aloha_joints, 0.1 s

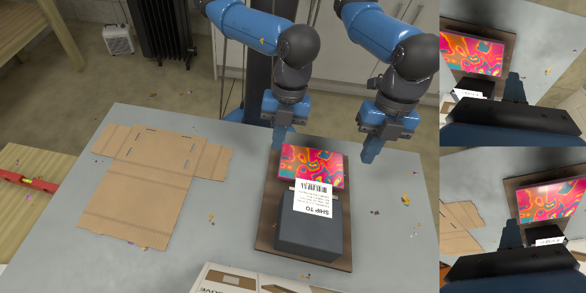R joints -44 12 92 -10 -93 42, 449 83 880, 26 0 -97, -1 100 0, 0. L joints 12 -6 114 3 -93 -10, 443 281 882, 26 0 -97, -2 100 0, 0. Torso joints 736. Base. Camera 837 56 1385, -56 -16 -81, -24 97 -3
[0.209, -0.105, 1.991, 0.052, -1.629, -0.183, 0.00, -0.765, 0.216, 1.603, -0.181, -1.626, 0.724, 0.00, 0.736, 0.000, 0.000, 0.000]

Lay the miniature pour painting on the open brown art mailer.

[0.209, -0.100, 2.008, 0.052, -1.651, -0.181, 0.00, -0.766, 0.220, 1.620, -0.181, -1.647, 0.722, 0.00, 0.711, 0.000, 0.000, 0.000]
